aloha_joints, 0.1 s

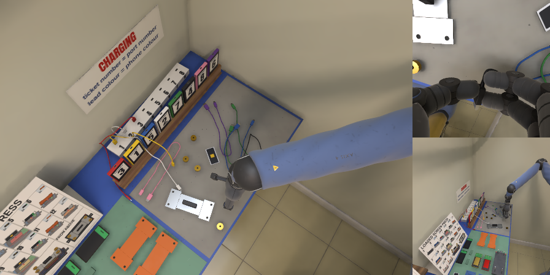R joints 35 125 -60 124 -58 13 -139, 294 -754 889, 1 1 -100, -49 -87 -1, 2, tips 0 -14 158, 15 12 159, -15 11 159. Torso joints 597. Base. Camera 428 -609 1880, -8 -35 -94, -98 19 1
[0.615, 2.189, -1.052, 2.167, -1.009, 0.230, -2.435, 0.02, 0.000, -0.014, 0.158, 0.015, 0.012, 0.159, -0.015, 0.011, 0.159, 0.597, 0.000, 0.000, 0.000]

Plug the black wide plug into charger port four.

[0.663, 2.257, -1.038, 2.153, -1.029, 0.332, -2.272, 0.00, 0.000, -0.006, 0.154, 0.015, 0.008, 0.157, -0.015, 0.005, 0.157, 0.596, 0.000, 0.000, 0.001]
